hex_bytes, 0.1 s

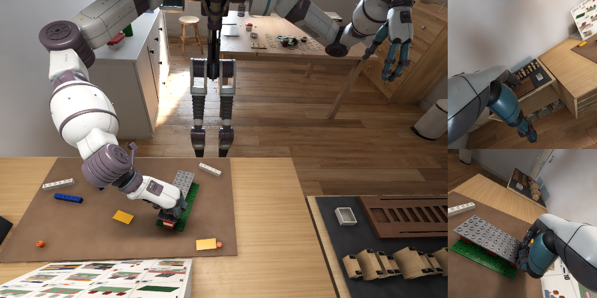R -134 657 317, 3 100 0, 97 -3 -23, 0, tips 24 45 133, 27 71 136, 9 55 93. L 552 336 721, 0 100 0, -6 0 100, 119, tips 21 13 152, 30 -130 154, 6 -130 154. Base. Camera 748, 4 74 67, 100 -6 0

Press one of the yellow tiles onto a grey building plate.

7EC83B7B67E380088EFCC8007DA800800826800800800800800800800800800800000800800800800800800800800800800800800
